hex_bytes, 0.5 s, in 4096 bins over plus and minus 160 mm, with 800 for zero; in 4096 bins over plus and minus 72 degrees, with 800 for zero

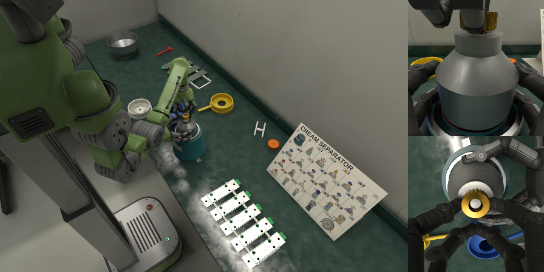R -111 882 878, 0 100 0, -96 0 -30, 26, tips 18 -21 146, 18 21 146, -18 4 146, -18 -5 146. L -109 959 859, 89 10 44, 44 0 -90, 81, tips 19 48 147, 18 -49 147, -18 -49 146, -18 48 147. Base. Camera 1919, -2 77 64, 100 2 0

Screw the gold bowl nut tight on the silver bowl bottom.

80B7B18017FB7FEA33F5F800800800800800800800800800800800800800800800800800800807800800800800800800800800800800800800800800800
